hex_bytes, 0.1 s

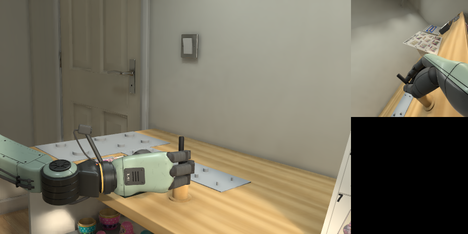R 15 241 831, 56 6 83, 83 -13 -55, 8, tips 20 41 148, 26 69 150, 5 67 150, -15 63 145. Camera 1140, 0 18 98, 100 -3 0

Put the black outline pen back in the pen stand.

800800800800800800EFD800800800800800800800800800800800800
